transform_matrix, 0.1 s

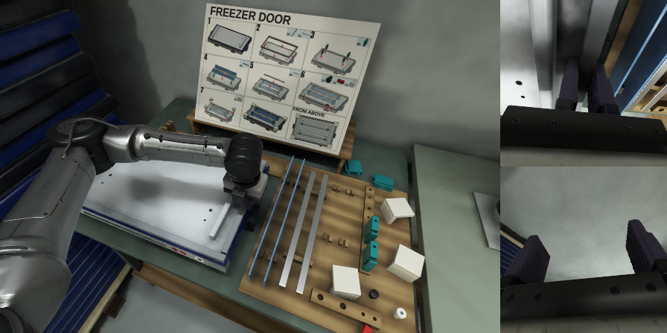R 309 -400 304, 0 0 -100, 0 -100 0, 94. L 465 304 100, 4 2 -100, 38 -92 0, 15. Base. Head 44 48. Camera 217 54 625, 48 46 -74, 69 -72 0
right matrix: 1.000 0.002 0.000 0.309 0.002 -1.000 -0.001 -0.400 0.000 0.001 -1.000 0.304; gripper: 0.094
left matrix: 0.924 0.382 0.038 0.465 0.381 -0.924 0.017 0.304 0.041 -0.002 -0.999 0.100; gripper: 0.015
base: 0.000 0.000 0.000
head: 0.761 0.840

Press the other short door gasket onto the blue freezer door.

left matrix: 0.924 0.382 0.022 0.463 0.382 -0.924 0.008 0.302 0.023 0.001 -1.000 0.097; gripper: 0.000
head: 0.759 0.840
